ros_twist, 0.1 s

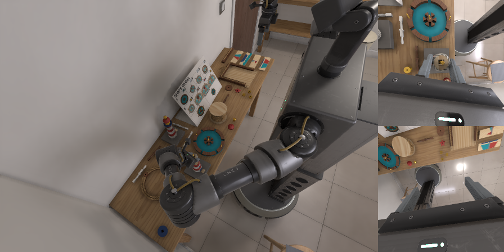R 340 -347 504, 0 0 -100, 0 -100 0, 110. L 440 312 199, -13 -48 -87, -97 26 0, 39. Base. Camera 166 597 1118, 36 -41 -84, -87 -48 -14

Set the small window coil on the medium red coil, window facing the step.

right_twist: {linear: {x: 0.000, y: 0.000, z: 0.000}, angular: {x: 0.00, y: 0.00, z: 0.00}}
right_gripper: {position: 0.110}
left_twist: {linear: {x: 0.002, y: 0.002, z: -0.057}, angular: {x: 0.00, y: 0.00, z: 0.00}}
left_gripper: {position: 0.029}
cmd_vel: {linear: {x: 0.000, y: 0.000}, angular: {z: 0.00}}
